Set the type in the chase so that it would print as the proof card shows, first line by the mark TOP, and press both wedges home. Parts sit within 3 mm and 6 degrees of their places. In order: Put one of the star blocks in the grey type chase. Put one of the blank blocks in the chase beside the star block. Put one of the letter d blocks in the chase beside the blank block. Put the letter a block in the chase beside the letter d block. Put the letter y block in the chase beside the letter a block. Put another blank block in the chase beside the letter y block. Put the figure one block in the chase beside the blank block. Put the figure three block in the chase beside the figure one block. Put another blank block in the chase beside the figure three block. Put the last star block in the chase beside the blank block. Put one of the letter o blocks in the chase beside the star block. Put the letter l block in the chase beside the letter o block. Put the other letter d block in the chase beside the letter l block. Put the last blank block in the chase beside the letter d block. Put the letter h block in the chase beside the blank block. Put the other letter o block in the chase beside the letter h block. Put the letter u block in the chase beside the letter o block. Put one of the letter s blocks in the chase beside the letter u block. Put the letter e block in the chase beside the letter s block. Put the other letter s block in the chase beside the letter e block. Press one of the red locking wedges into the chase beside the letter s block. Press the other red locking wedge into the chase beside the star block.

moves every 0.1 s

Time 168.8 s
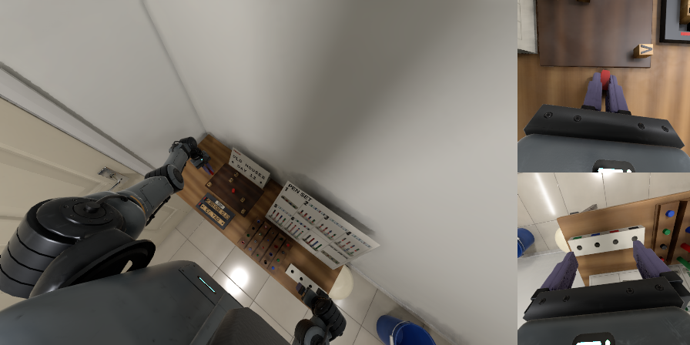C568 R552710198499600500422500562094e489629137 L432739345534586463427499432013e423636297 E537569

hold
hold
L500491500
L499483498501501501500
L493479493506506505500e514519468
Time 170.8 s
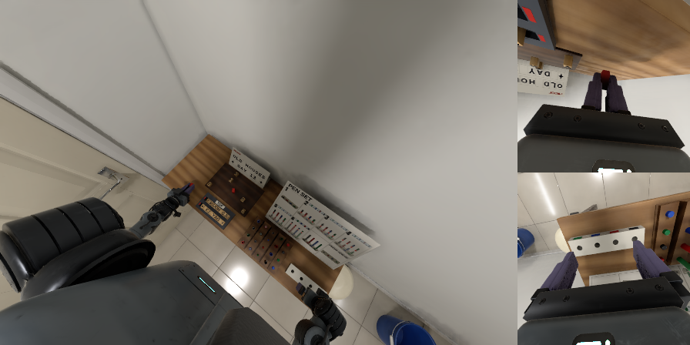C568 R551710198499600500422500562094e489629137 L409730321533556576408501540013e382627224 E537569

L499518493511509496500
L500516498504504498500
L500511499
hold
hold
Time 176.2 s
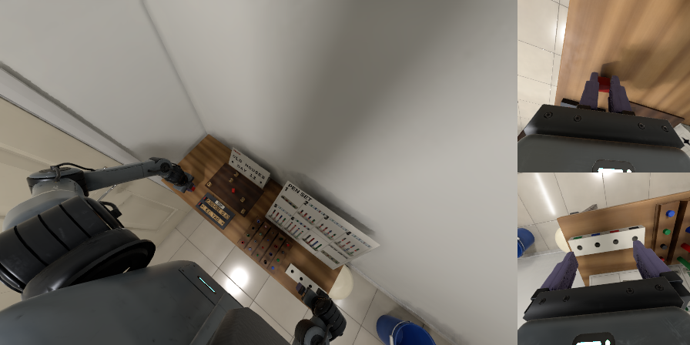C568 R552709198499600500422500562094e489629137 L406735320500600501545499589021e369609286 E537569

L506474496498502501500
L516471490496504502500
L530481481493508504500
L539496474491511505500
L537508475492511505500
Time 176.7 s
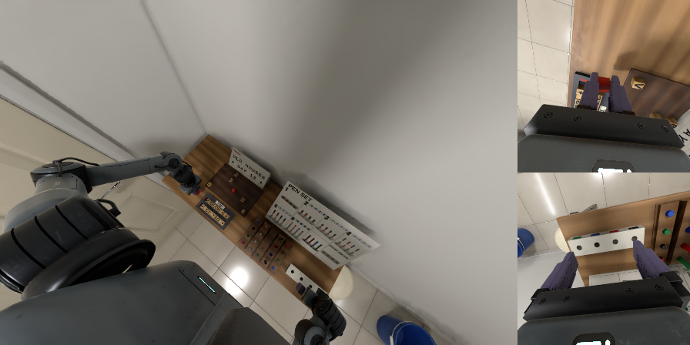C568 R552710198500600500422500562094e490629137 L419726311493599492556511582021e371609289 E537569

L528515481494508504500
L514516489496505502500
L504513495498502501500
L499507499
hold
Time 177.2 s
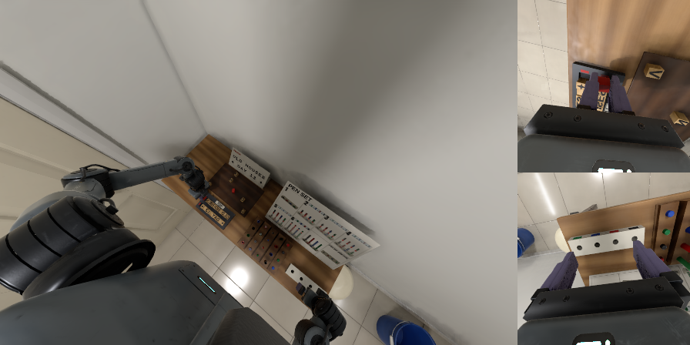C568 R552710198499600500422500562094e489629137 L424732307489599487561517578021e379619288 E537569

L500500500
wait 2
L503501498
L506501496
L505502497
L502503500
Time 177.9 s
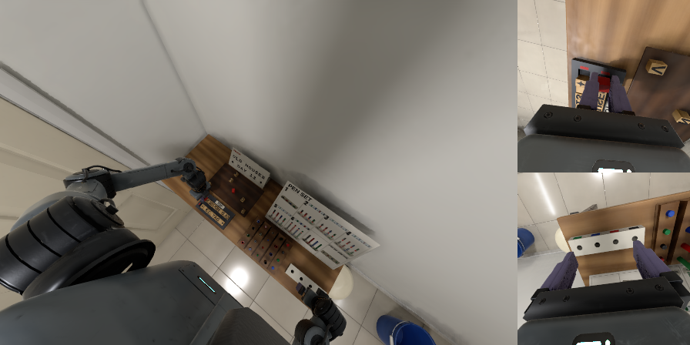C568 R552710198499600500422500562094e489629137 L426733305489599487560517578021e380620288 E537569

L501504501
L502503501501500499500
L501504500505500496500
L499504499510500493500
L499505498510500493500
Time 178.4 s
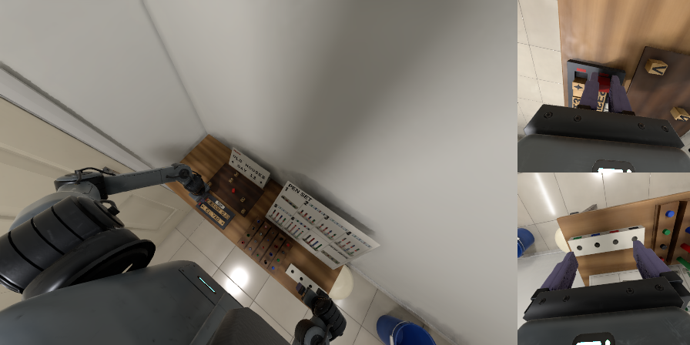C568 R551710198499600500422500562094e489629137 L426735305496600496561506579021e376618286 E537569

L499505499507500494500
L500505499
L500505499501500499500
L500506499
L501506499501500500514
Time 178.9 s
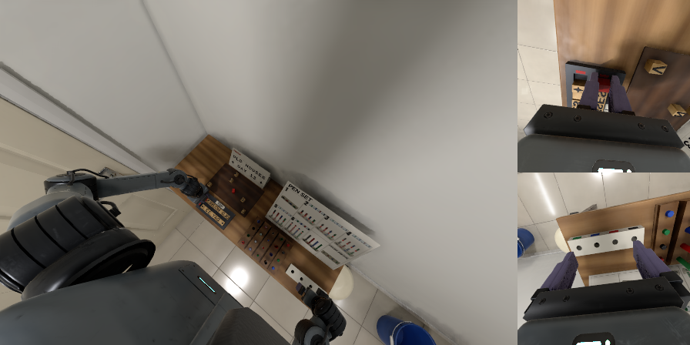C568 R551710198499600500422500562094e489629137 L425736305500600501561499579021e373615284 E537569

L500504499500500500506
L500503499500500500500
hold
hold
hold
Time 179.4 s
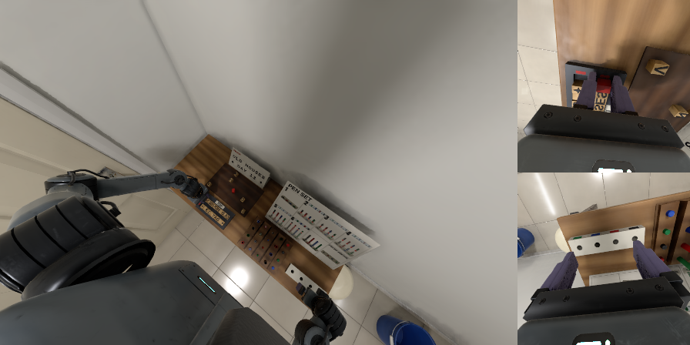C568 R552709198499600500422500562094e489629137 L425737305500600501561499579027e373615284 E537569

hold
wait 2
L501489500
L505479501500498500507
L521477507500491500500
L540481513500483500500
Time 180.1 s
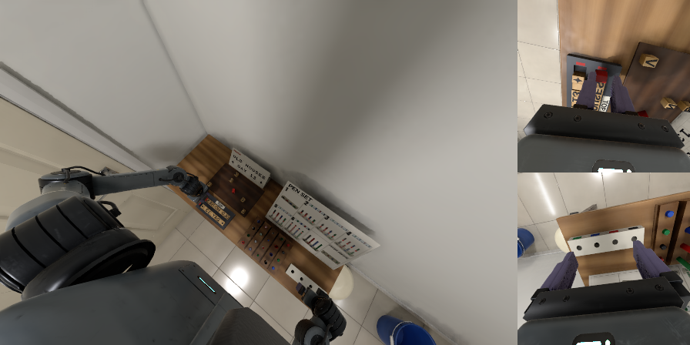C568 R551710198499600500422500562094e489629137 L429730306500600501556499583027e372614285 E537569

L555488516500477500500
L559495517500474500500
L556503515499475500500
L548508512499478500500
L533511508500485500500
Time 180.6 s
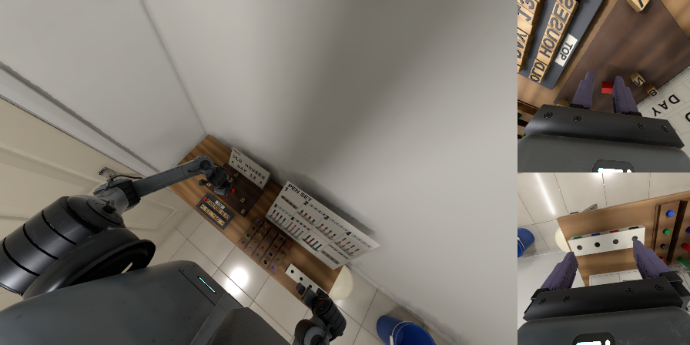C568 R552709198500600500422500562094e490629137 L459728313500600500515500599034e394633284 E537569

L517511505501492500500
L506507502
hold
L500500500500500500500
hold
L500501500
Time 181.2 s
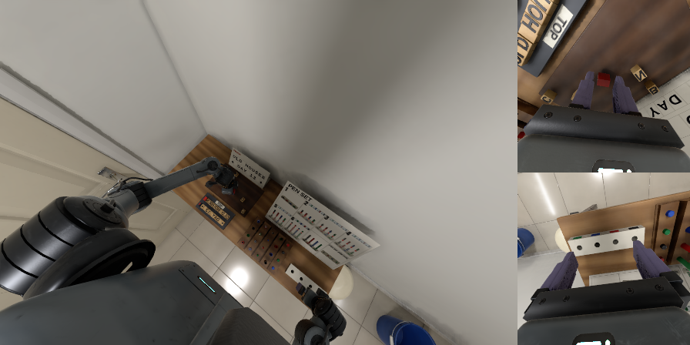C568 R552710198499600500422500562094e489629137 L463731314500600501508499600034e398636284 E537569

L499505501
L498509501
L499510500
L500509500
L500505500
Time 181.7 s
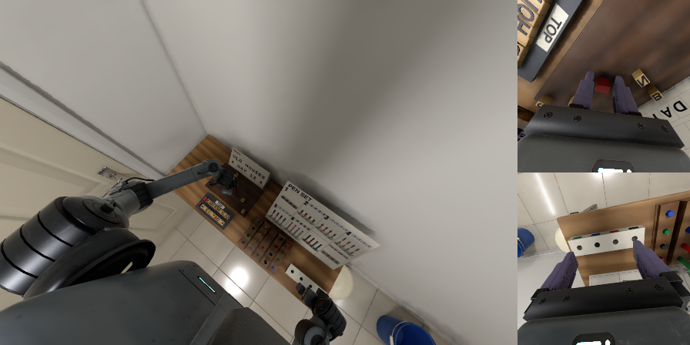C568 R552710198499600500422500562094e489629137 L463736315500600501508499600034e399636284 E537569

hold
hold
L500500500500500500479
hold
L500501500
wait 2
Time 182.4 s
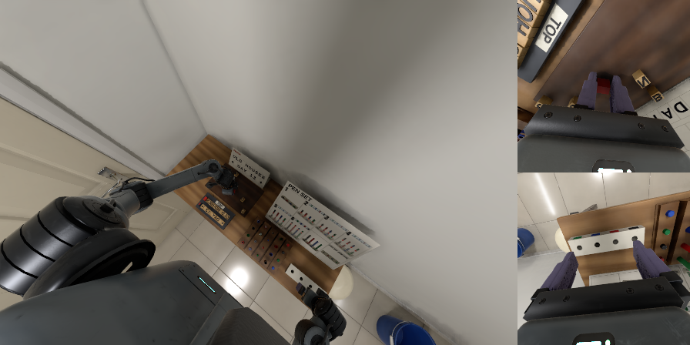C568 R552710198499600500422500562094e489629137 L463736315500600501508499600021e399636284 E537569

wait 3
L500500500500500500491
hold
hold
L500491500
L499481500500501500500
L490473496501504500500e485493496
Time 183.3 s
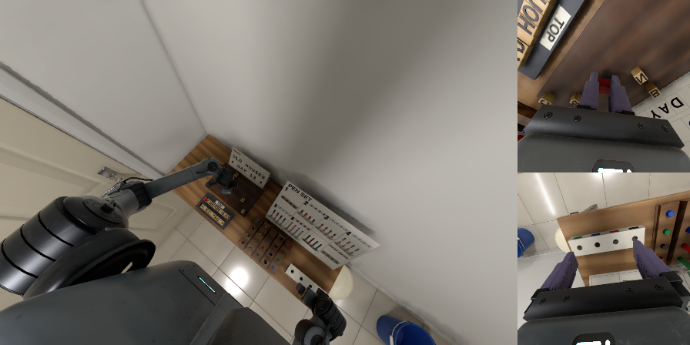C568 R552710198499600500422500562094e489629137 L463732315500600501509499600021e398635284 E537569

L479470490502507500500
L464478484503512500500
L453488481505517499500
L447494479505519498500
L446497479505519498500
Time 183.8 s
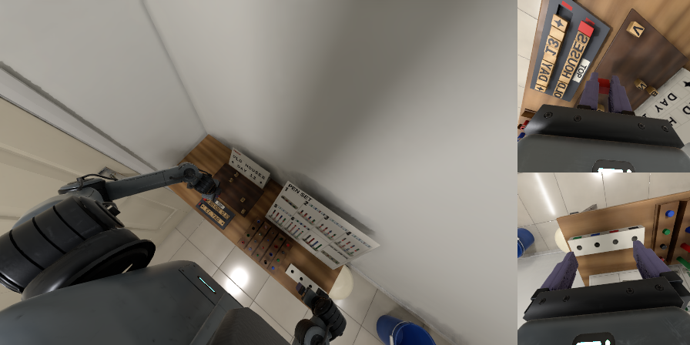C568 R551710198499600500422500562094e489629137 L442722307502600508533492594021e374618282 E537569

L448502480505519497500
L450507480505519497500
L459516484505516497500
L471523489504511498500
L486522495502506499500
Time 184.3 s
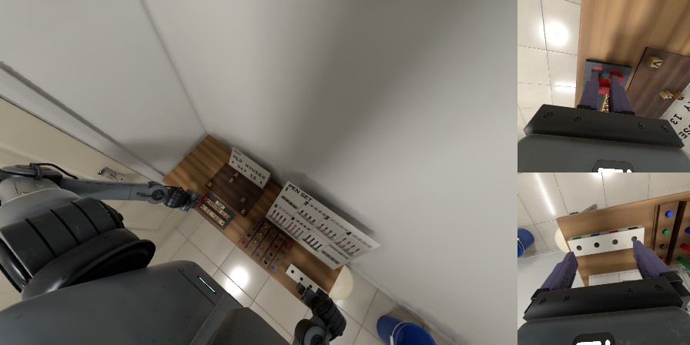C568 R551710198499600500422500562094e489629137 L419728298510598514559482579021e362600282 E537569

L497516499
L501508502
hold
hold
hold
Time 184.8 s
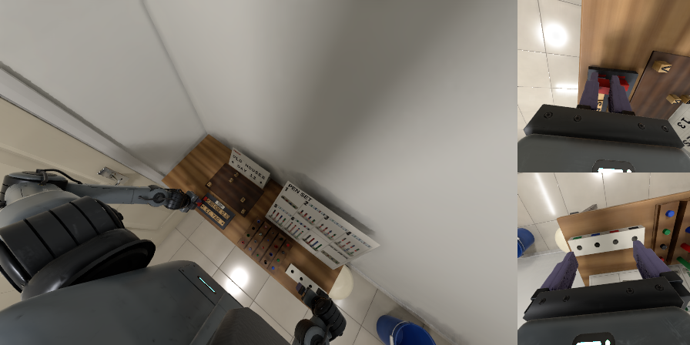C568 R552710198499600500422500562094e489629137 L418732298511598515560482578021e363603280 E537569

L502501498
L503503497
L502504497
L500503498
L499503499
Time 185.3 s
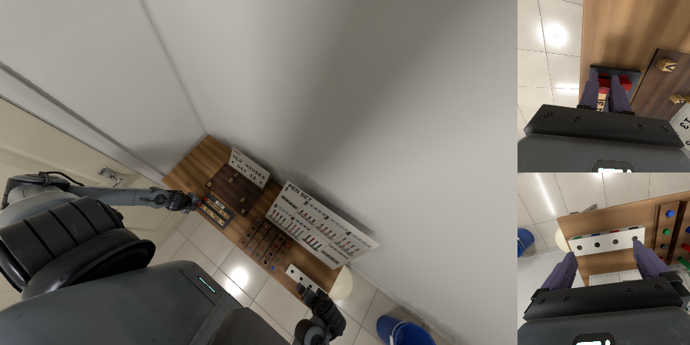C568 R552710198499600500422500562094e489629137 L418734297511598515560482578021e363604279 E537569

L499504499499500501500
L500504500495500504500
L501504501491500507500
L501505502490500507500
L501505502492500506500
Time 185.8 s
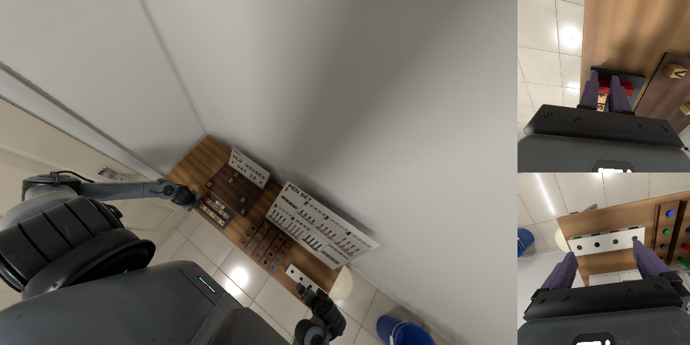C568 R552710198499600500422500562094e489629137 L419736298502600503561497579021e367609281 E537569

L501505501
L501506500
hold
L501506500501500500515
L501505500501500500506
L501504499
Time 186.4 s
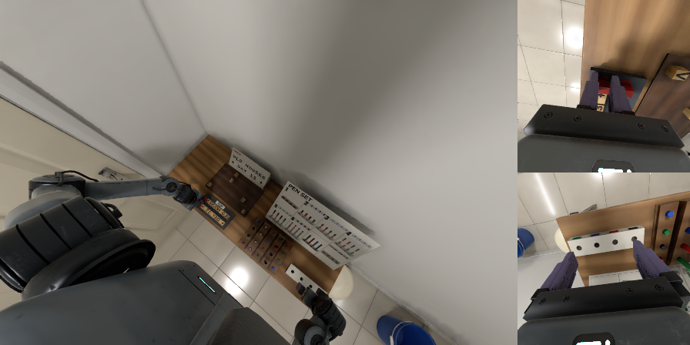C568 R551710198499600500422500562094e489629137 L419736298500600501561499579021e368611281 E537569

hold
L501503500500500500500
hold
L500499501
hold
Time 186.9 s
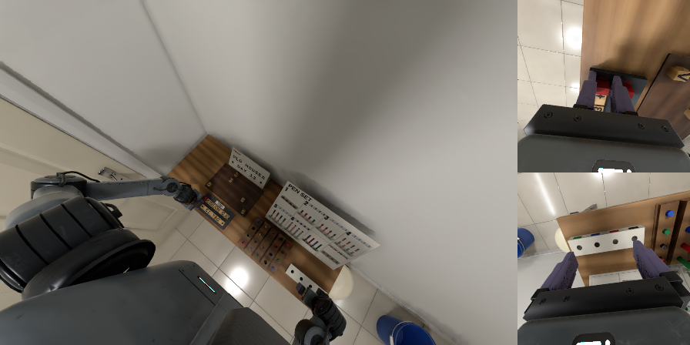C568 R552710198499600500422500562094e489629137 L419737298500600501561499579027e369612281 E537569

hold
hold
L500491500
L500481500500499500533
L498470502500494500500
L495463504500488500500
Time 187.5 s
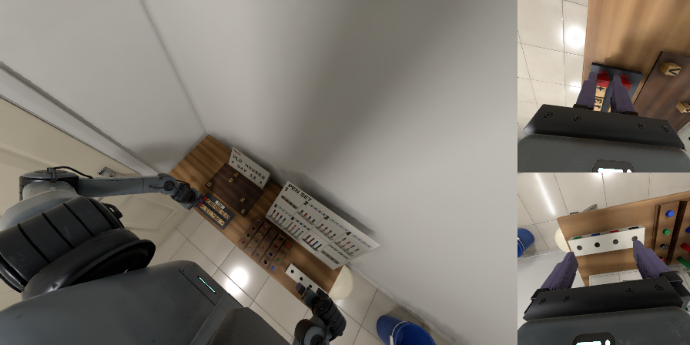C568 R552710198499600500422500562094e489629137 L419729298500600501558499581027e366606284 E537569

L490463508500477500500
L486469510500468500500
L488479508500472500500e493476507
L492489505500482500500
L496496502499491500500
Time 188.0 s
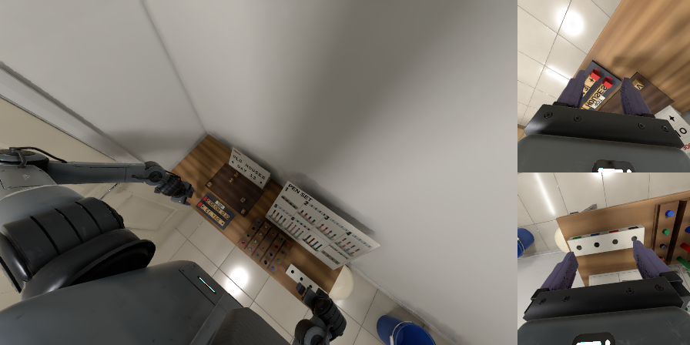C568 R552709198499600500422500562094e489629137 L413715301499600501518499598060e362591289 E537569

hold
L500500501500500500500
hold
hold
hold
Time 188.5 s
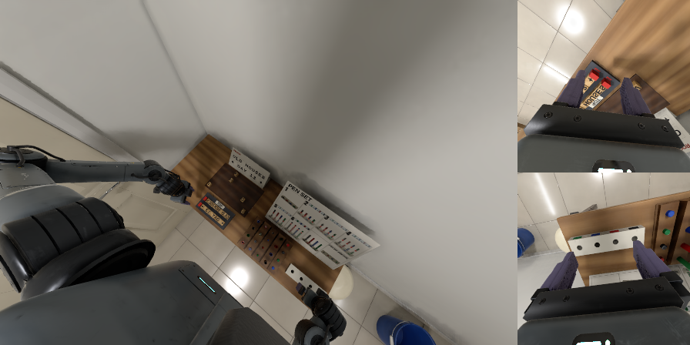C568 R552709198499600500422500562094e489629137 L413715302499600501516499599060e362590289 E537569

hold
hold
hold
hold
hold
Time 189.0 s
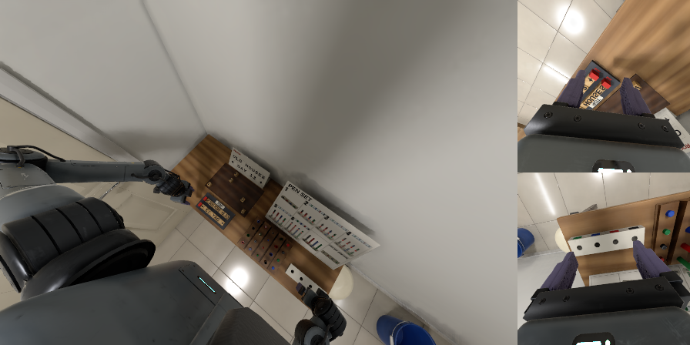C568 R552709198499600500422500562094e489629137 L413715302499600501516499599060e362590289 E537569

done
